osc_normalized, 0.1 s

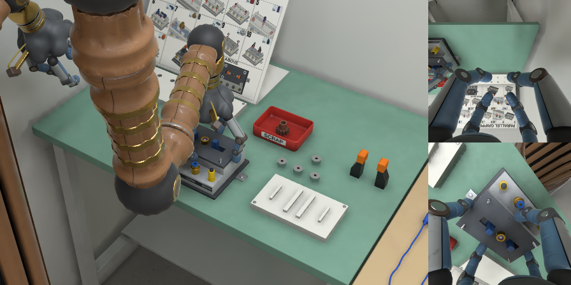R 518 -1 65, -1 0 -100, -15 99 0, 163, tips 0 -82 179, 49 4 178, 0 101 179, -60 4 178. L 380 304 221, 46 6 -88, -72 61 -33, 50, tips 0 35 179, 35 0 179, 0 -35 179, -34 0 179. Base. Camera -348 -800 1102, 56 50 -66, 67 -74 0

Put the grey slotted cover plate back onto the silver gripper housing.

[0.001, 0.000, -0.004, 0.000, 0.000, 0.000, -0.52, 0.000, 0.000, 0.000, 0.000, 0.000, 0.000, 0.000, 0.000, 0.000, -0.007, 0.005, 0.000, 0.000, 0.000, 0.000, 0.000, 0.000, 0.000, 0.50, 0.000, 0.000, 0.000, 0.000, 0.000, 0.000, 0.000, 0.000, 0.000, 0.000, 0.000, 0.000, 0.000, 0.000, 0.000]
